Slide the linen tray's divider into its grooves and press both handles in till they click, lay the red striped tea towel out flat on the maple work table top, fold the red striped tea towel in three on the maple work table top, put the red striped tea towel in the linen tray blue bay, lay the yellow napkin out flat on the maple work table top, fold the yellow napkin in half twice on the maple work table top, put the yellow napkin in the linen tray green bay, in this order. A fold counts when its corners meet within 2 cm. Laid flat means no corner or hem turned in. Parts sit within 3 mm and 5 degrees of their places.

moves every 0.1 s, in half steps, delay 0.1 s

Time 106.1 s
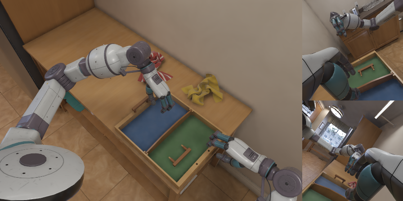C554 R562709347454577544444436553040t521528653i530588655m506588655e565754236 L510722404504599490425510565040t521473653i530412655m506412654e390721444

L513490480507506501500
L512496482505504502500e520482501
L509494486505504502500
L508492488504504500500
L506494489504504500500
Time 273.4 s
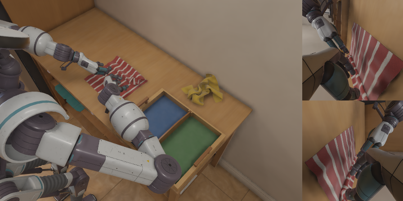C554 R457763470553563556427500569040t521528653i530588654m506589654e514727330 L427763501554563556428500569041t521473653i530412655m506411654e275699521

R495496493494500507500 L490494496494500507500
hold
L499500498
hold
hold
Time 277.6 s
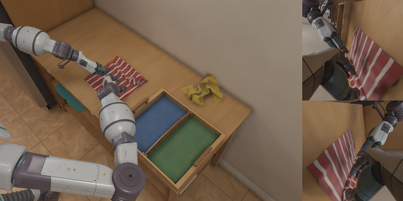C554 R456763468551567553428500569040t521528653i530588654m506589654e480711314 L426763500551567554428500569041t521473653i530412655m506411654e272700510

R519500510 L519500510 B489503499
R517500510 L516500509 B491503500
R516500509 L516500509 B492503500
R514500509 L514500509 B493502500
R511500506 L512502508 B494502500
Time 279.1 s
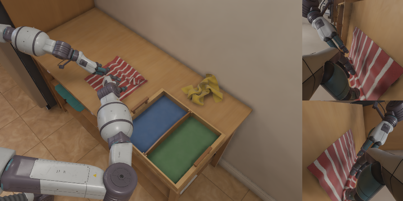C554 R457763468551567553428500569040t521528653i530588654m506589654e475709313 L426763500551567554428500569041t521473653i530412655m506411654e272699508

R505496502497506508500t500504500i500496500m500496500 L501496504491494504500t500493500i500506500m500505500
R509492505493512516500 L504492509483488507500i500506500
R509490507489516522500t500504500i500496500m500496500 L504490511478484509500t500495500i500505500m500505500
R512488508487518527500t500503500i500496500m500496500 L506488515471482509500t500498499i500503499m500501500
R514488507488518529500t500503500m500496500 L505488513470480510500t500492498i500507498m500503499
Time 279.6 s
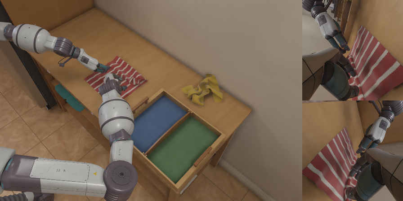C554 R458761468547576546435495575032t521532653i530584654m506584654e475708315 L426761502544576549422504563028t522466653i530418655m506417654e274697508

R514488507488518529500t500499500i500501500m499500500 L507486517470480512500t500501500i500501500m501500500
R516488509488520529500t500506499i500496499m500499500 L506486515472480511500t500496500i500503500m500502500
R516486509488520529500t500500501i500499500 L505488517472480511500t501493498i500504499m500503499
R516488509488520529500t500501500i500499500m500499500 L504490516470480512500t500501500i500499500m499500500
R516488509488520529500t501508498i500495499m500496499 L505488517470480510500i500496501m500500501
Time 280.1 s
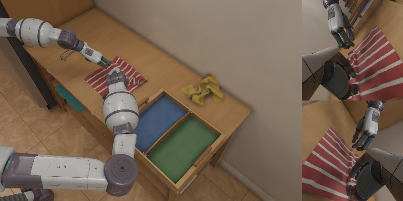C554 R462759470531591529452489587026t521535653i530580654m506582654e476705321 L427759505527591532411510545016t522459651i530424653m506420654e279694509

R516490509488520529500t500502499i500501500m499500500e503488523 L507488517470480510500t499506502m500499501e519488503
R518488508488520529500t500507499i500497500m500498500 L505490517470480512500
R516488509488520529500t499496502i500503501m500501501 L505488517470480512500
R516488509488520529500 L505488517471480509500
R514490509487520527500 L505490517473478509500
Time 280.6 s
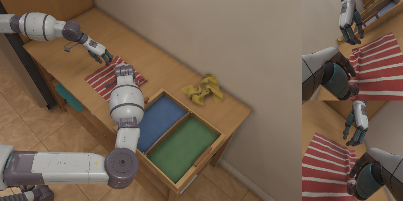C554 R464757471512598516469489594021t521539653i530579654m506580654e476703325 L428756508515598513404511527025t521465653i530419655m506419655e283692509

R517494510489522522500t500498500 L508494520478476509500
R519496514491526516500 L512496523481472507500
R520500518494530511500 L514500525490468506500e520486501
R522502522496534506500 L517502526495466504500
R522502523496536501500 L517502527500464504500
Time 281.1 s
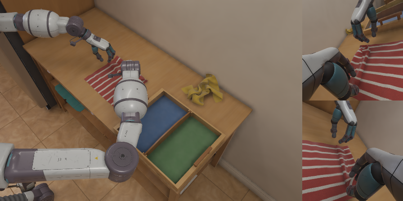C554 R468756474498600507492493599025t521536653i530581654m506580655e476703331 L430755513507600499400507502025t521465653i530419655m506419655e287691509

R523506525496538500500 L516508528501464504500
R524504527497538499500e499492529 L520504529501462504500
R523506525497536499500 L520504529501462504500
R522504523497536497500 L520502529501462504500e530492499
R519504525496536500500 L520504529501464504500
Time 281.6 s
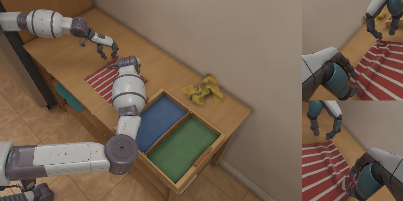C554 R475757481499600504527497596025t521536653i530581654m506580655e475701339 L435757521503600500406503467025t521465653i530419655m506419655e294689509

R521504526496536500500 L520504529501464504500
R521506526496536500500 L518506529500464504500
R521508526495536498500 L520508529500466504500
R521514526496532500500 L522514528500468504500e545500493
R522522528494528500500 L526520528500472504500
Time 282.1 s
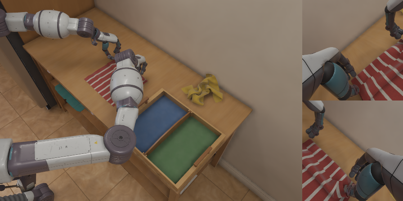C554 R480759487499600500555501584025t521536653i530581654m506580655e472702349 L440759528500600498420499441025t521465653i530419655m506419655e304690508

R522528528494526502500 L527524530498476505500
R519532527494522502500 L526528526498482505500
R517532521496516501500 L522530522500484504500
R510528513497510499500e492504523 L514528514501490502500
R504524505499506498500 L507526506501494502500e517508495
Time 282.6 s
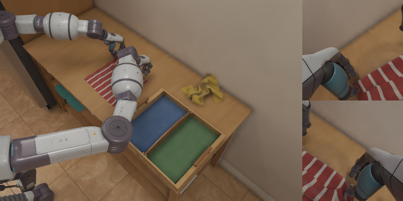C554 R485766493496600496568506573025t521536653i530581654m506580655e468704359 L446765534497600496430495429025t521465653i530419655m506419655e315692505

R506520498 L501522502
R507516495 L502516499
R512516491 L499518498
R513516488 L500516500
R513510488 L501510502
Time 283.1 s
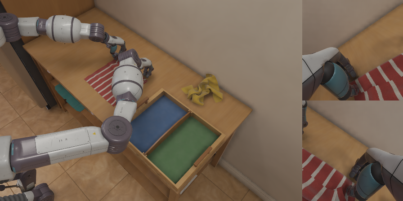C554 R486770492496600496569505572025t521536653i530581654m506580655e468706359 L446770534496600496431495428025t521465653i530419655m506419655e316694505

R511510489 L500508500
R506506493 L499506498
R503506497 L499508498
R502504499 L500506500
R502504499
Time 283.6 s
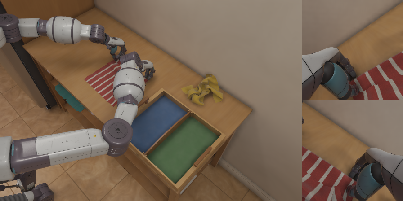C554 R488772490496600496569505572025t521536653i530580654m506580655e468707357 L446772534496600496431495428025t521465653i530419655m506419655e316695504

hold
hold
R502504499t500501500m500499500 L503502501t500498500i500502500m500502500
R504506500t501506499i500498500m500498500 L503504501t500497500i500503500
Rt501513497i500493498m500496498 L503504501i500502500m500501500
R503504501t502518495i500490497m500494498 Lt501492498i500505498m500502499
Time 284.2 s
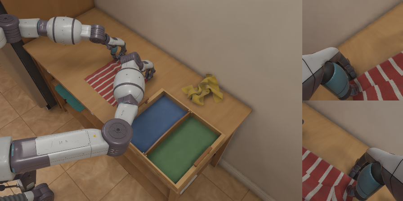C554 R489772490496600497569505572021t522538653i530579654m506579655e468707357 L446772534496600496431495428021t521463654i530421655m506421655e316695504

R503504501t502522492i500486495m500492497 L501502504t501486496i500509497m500504498
R503500503t502520492i500487495m500492497 L501502504t501486496i500509497m500505498
Rt502516494i499489497 L503500503t501484495i500510497m500506498
R501498504m500495499 L503500503t501487495i499508497
Ri499488496 Lt501488496i499508498m500504499
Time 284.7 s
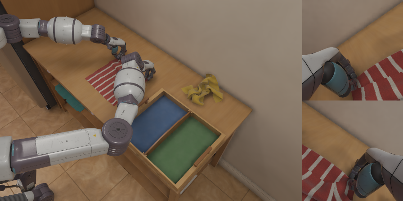C554 R489773490496600496569505572000t523552649i530571652m506572652e468707357 L447772535496600496431495428000t522449650i530430652m506427652e317696504

Rt501515494i500488496m501495499
Rt501511496i500490497m501496499
Rt501508498i500492498m500497500 Lt501491497
Rt500505499i500494499m500498500 Lt501494498i500506498m500500501
Rt500503499i500496499m500499500 Lt501497499i500504499m500499501
Rt500501500i500497499m500499500 Lt501499500i500503499m500499501
Rt499500500i500498499 Lt501500500i500502500m500499501
hold
Rt500504499i500497499 Lt501494498i500506498m500501500
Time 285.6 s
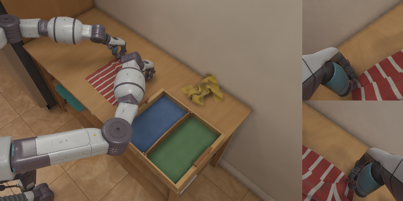C554 R490772490496600496569505572000t522550651i530570653m506570653e468707358 L447772535496600496431495428000t522450651i529430653m506428653e317696504

Rt501506498i500495499m500498499 Lt502490497i500508497m500503499
Rt502514495i500491497m500496498 Lt502485495i500511496m501505498
Rt502520492i500486495m500493497 Lt502485494
Rt503522491i499485494 Lt502485494i500512496
Rt503523490m501493497 Lt502485494m500502499
Ri499484493
Rt503523490 Lm500503499
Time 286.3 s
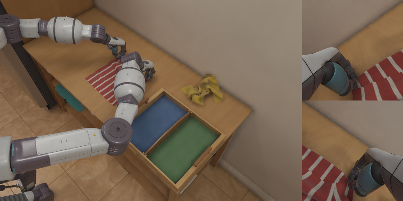C554 R490772490496600496569505572000t522551651i529570653m506569653e468707358 L447772535496600496431495428000t522448651i530431654m506432652e317696504

Rm500493497 Lt502484494i499512495
hold
Li499513495
Ri500483493
hold
R500500500 L500498500m500503499
R498496501 L497494499501500497500
R497488499502500499500t503524490 L497486497
R495478498505500496500 L495480498503500497500
R495470493505500496500 L496472495505500496500t502484494
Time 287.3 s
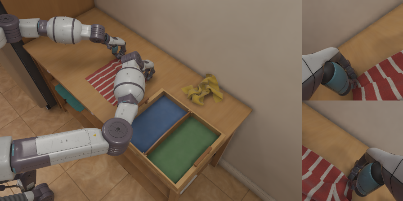C554 R489771490497600497569504572000t522551651i531569653m506568653e469706357 L446771535497600497431496428000t522448651i530430654m506432652e315695505

R494468491505500496500 L494468491505500496500e483482507
R494464490505500496500 L494464490505500496500
R490460491505500496500m501492497 L491460488505500496500
R489458489505500496500e510480483 L488462487505500496500
R492458490503500497500 L488458487505500496500
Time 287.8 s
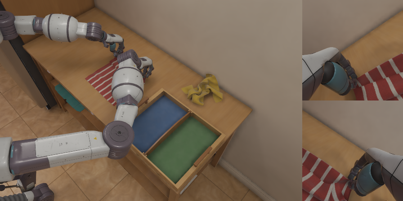C554 R488763489500600501569499572000t522552651i531570654m506568653e470705353 L445763533501600501431501428000t522447651i530430654m506432652e311692506

R492464490503500497500 L488462492503500497500
R493476492 L493474492501500497500
R496486495 L496486495
R499494498500500500500 L499494498
hold
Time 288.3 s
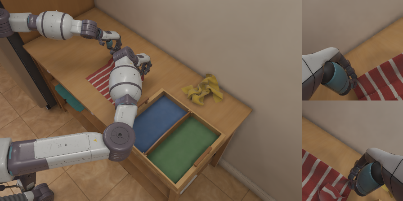C554 R486755487503600504569495572000t522551651i531570654m506568653e472701349 L443755531504600504431505428000t522447651i530430654m506432652e307689507

hold
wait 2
Ri498482493
hold
hold
Rt504524490
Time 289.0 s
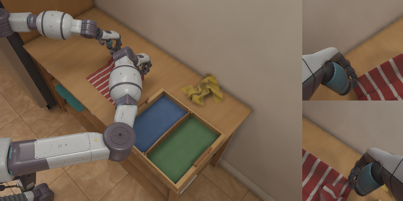C554 R486755487503600504569495572000t521551651i529570654m506567653e472701349 L443755531504600504431505428000t522447651i530430654m506432652e307689507

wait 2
Rt504525489
Rm500492496
R499498498 L499498498
R496492495 L496490495
R492482490501500497500 L490480491502500499500
R487468484503500497500 L483466485i499514495e479480506
R480458478 L477458481503500497500
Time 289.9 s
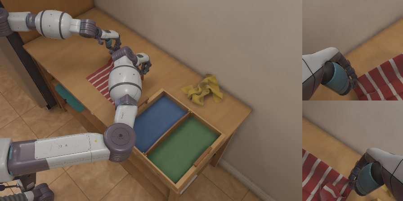C554 R485753485504600504569494572000t521552651i528570654m506567653e473701348 L441752530504600504431506428000t522447651i530430654m506432652e306688508

R476452473502500499500e511478474 L476452477m500503499
R475450471501500497500 L473454476502500499500t503483493
R474452472501500497500 L472454474502500499500m500503499
R474458472 L469460471i500514495
R476460473 L469460471
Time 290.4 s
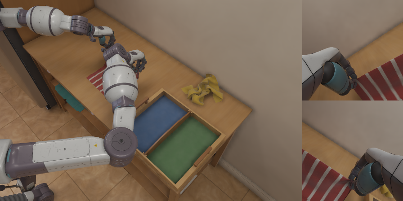C554 R479741479506600507569491572000t521552651i528570654m506567653e475696342 L435741524506600507431509428000t521448651i529430654m506433652e298683509

R480466476 L474464474e478478504
R484476481e506484487 L483472479
R488486486 L490484487
hold
hold
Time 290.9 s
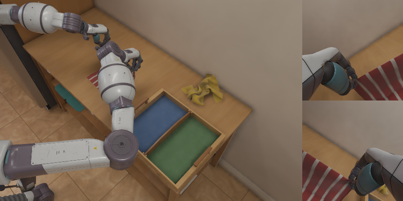C554 R474734474506600507569491572000t521552651i528570654m506567653e476693338 L430734518506600507431509428000t522448651i530431654m506433652e293679510

hold
hold
hold
hold
hold
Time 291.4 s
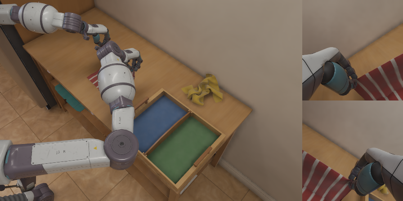C554 R474734474506600506569491572000t521552651i528570654m506567653e476693338 L430734518506600507431509428000t522448651i530431654m506433652e293679510

R498500501
hold
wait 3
R499504498 L500506500
R497512497502500499500 L498512501501500497500
R493522492505500496500 L495522498505500496500
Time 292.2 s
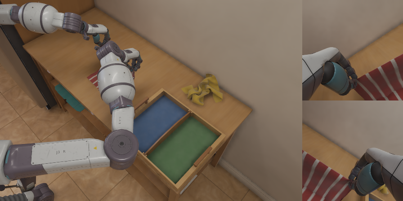C554 R474735474506600506569491572000t521552651i528570654m506567653e476693338 L430734518506600507431509428000t522448651i530431654m506433652e293679510

R487528488508500493500 L491528493508500493500
R482532481511500489500 L484534483511500489500
R480532476514500488500 L478534478514500488500
R476532473514500486500 L476530473514500486500
R475530471514500486500e500524461 L474530474514500486500
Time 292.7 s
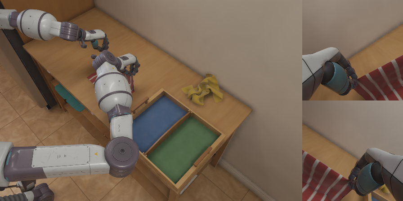C554 R471741471513598514568481571000t521552651i528570654m506567653e476699332 L428741516513598514432519429000t522448651i530431654m506433652e288684510

R476532473514500486500 L474528474514500486500
R476530473514500488500 L476530473514500488500e473526496
R474532474513500488500 L477528475513500488500
R478526477511500489500 L480528476511500489500
R482524481508500493500 L482526481508500493500
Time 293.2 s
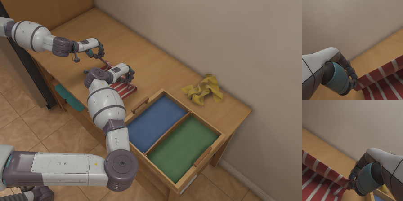C554 R465748465524594525565465568000t521552651i528570654m506567653e475705323 L422748510524594525435535432000t522448651i530431654m506433652e280691509

R488516487507500495500 L487516488507500495500
R493508494503500497500 L494508496
hold
hold
L500500500
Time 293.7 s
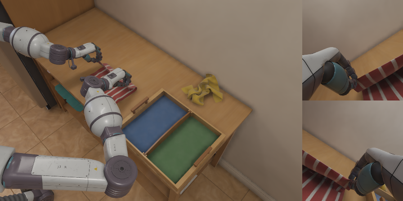C554 R462751462528591530563459566000t521552651i528570654m506567653e474709320 L420751507528591530437541434000t522448651i530431654m506433652e278696508

hold
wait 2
R506492504497500503500 L504490505496500501500
R510480509494500507500 L508480510493500505500
R517460517489500511500e511462522 L516462517489500511500e518460508
R522448522484500515500 L520450522484500515500
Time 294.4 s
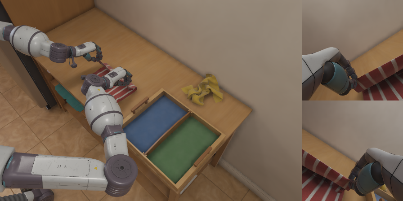C554 R463750463526592528564462567000t521552651i528570654m506567653e475708321 L420750508527592528436538433000t522448651i530431654m506433652e278694509

R527436524483500516500 L522434523483500517500
R522432522483500516500 L516432519483500517500
R512426513484500515500e508446531 L508426510484500515500e519446505
R501420504486500512500 L496424500486500512500
R494418496489500511500 L488420492489500511500
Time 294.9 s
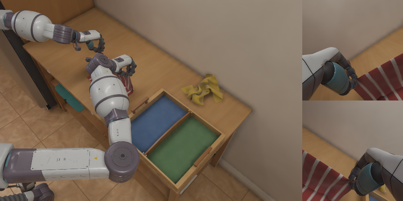C554 R468735467514598515568480571000t521552651i528570654m506567653e477696329 L424735512514598515432520429000t522448651i530431654m506433652e285682510

R492420490491500510500 L486420486491500510500e504454500
R494424491492500507500e503454512 L493422488492500507500
R499428496491500506500 L499426492492500507500
R503432503493500505500 L502432499i499514494
R507440506495500504500 L504438505495500504500
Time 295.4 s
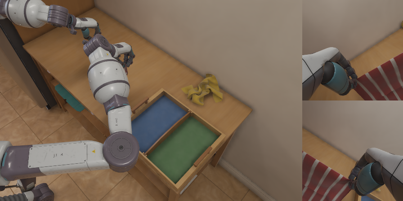C554 R466716465507600507569490572000t521552651i528570654m506567653e478685333 L422716509507600507431510428000t522448651i530431654m506433652e286671510

R507444508497500503500 L505440507497500503500
R507446508 L507444506497500503500
R507458506498500501500e498472512 L504456505e508474499
R505470502498500501500 L501472504
L499486503
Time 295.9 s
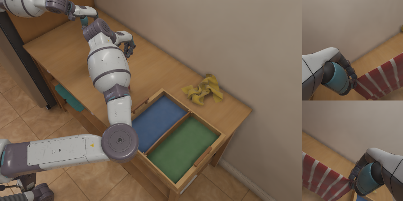C554 R467702467504600504569494572000t521552651i528570654m506567653e478678337 L423702510504600504431506428000t522448651i530431654m506433652e289665510

hold
hold
hold
hold
hold
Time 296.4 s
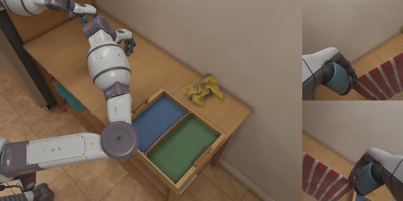C554 R468700467503600504569495572000t521552651i528570654m506567653e478677337 L423700510504600504431506428000t522448651i530431654m506433652e289663510

hold
hold
hold
hold
hold
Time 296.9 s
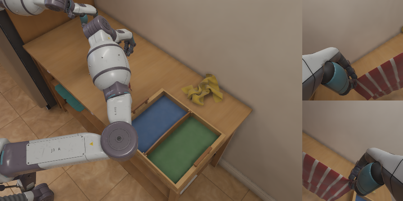C554 R468700467503600504569495572000t521552651i528570654m506567653e478677337 L423700510504600504431506428000t522448651i530431654m506433652e289663510

hold
hold
hold
hold
hold
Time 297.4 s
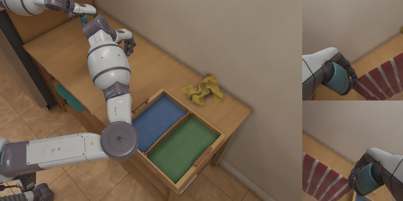C554 R468700467503600504569495572000t521552651i528570654m506567653e478677337 L423700510504600504431506428000t522448651i530431654m506433652e289663510

hold
hold
hold
hold
R499504496 L497504497
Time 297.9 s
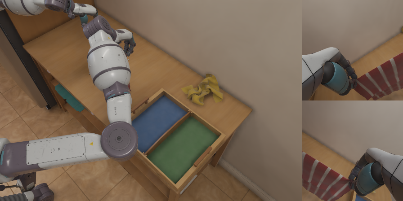C554 R468700467503600504569495572000t521552651i528570654m506567653e478677337 L423700510504600504431506428000t522448651i530431654m506433652e289663510

R495508493 L493510494
R488516486 L487516488
R483520479 L482520481
R477524475 L475522476
R474520474502500499500 L474522474
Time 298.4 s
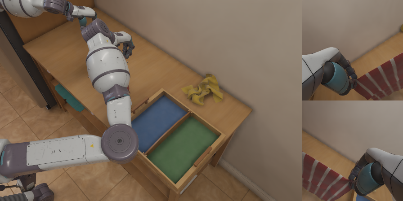C554 R466703465504600504569495572000t521552651i528570654m506567653e478678335 L420703508504600504431506428000t522448651i530431654m506433652e287665510

R474520474501500497500 L474522474502500499500
R476520473501500497500 L476524473e477506501
R476524473 L476524473502500499500
R477522475502500499500 L477522475501500497500
R477524475 L477522475
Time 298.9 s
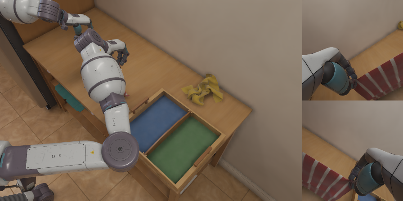C554 R459709457505600505569493572000t521552651i528570654m506567653e479682329 L414709501505600506431508428000t522448651i530431654m506433652e280668510

R475524476e503506481 L477524475
R476526477 L478526477e485506500
R478526478 L478530478
R481524480 L479524480
R480532478 L478534477
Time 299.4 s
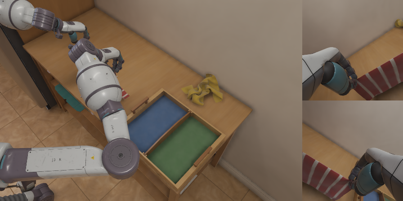C554 R453714452506600506569491572000t521552651i528570654m506567653e479684325 L409714496506600506431509428000t522448651i530431654m506433652e277670510

R479532480498500501500 L480530478
R479530480 L480532478499500503500
R481530480498500501500 L481532480
R482532477 L479530480
R480532478497500503500 L479530480498500501500
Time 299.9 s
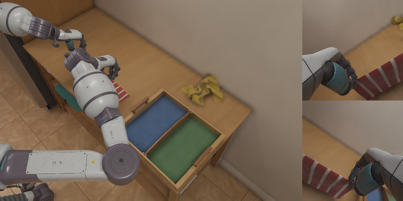C554 R448723446505600505569493572000t521552651i528570654m506567653e479689321 L403723490505600506431508428000t522448651i530431654m506433652e273674510

R478532478 L479530480497500503500e489506500
R481532480497500503500e500508489 L479532480495500504500
R481532480495500504500 L481532480
R484528481 L481530480497500503500
R482530481495500504500 L481532480496500506500
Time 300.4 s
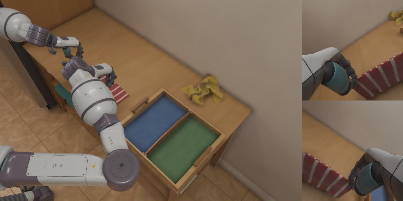C554 R443730442503600503569496572000t521552651i528570654m506567653e479691319 L398730485504600503431505428000t522448651i530431654m506433652e271676510

R482528481 L483528483
R483528483495500504500 L484528483497500503500
R488522486 L486522486497500503500
R492514490 L490514491
R496508495 L496506495498500501500
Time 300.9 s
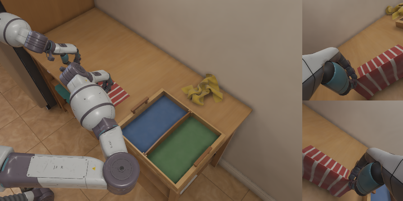C554 R439737437500600500569500572000t521552651i528570654m506567653e478694317 L394737480500600501431501428000t522448651i530431654m506433652e270679510

L499504498
hold
hold
hold
hold
